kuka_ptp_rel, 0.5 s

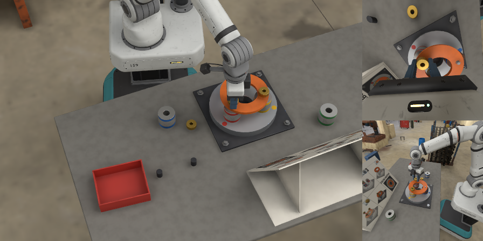R joints -31 21 94 0 65 -55, 517 270 109, 0 0 -100, -100 8 0, 30. Torso joints 354. Camera 1563 77 1559, -56 2 -83, 7 100 -2

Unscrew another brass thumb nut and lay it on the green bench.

PTP_REL {A1 0.11, A2 -0.14, A3 0.14, A4 0.22, A5 -0.12, A6 -60.09}
GRIP(0.2)
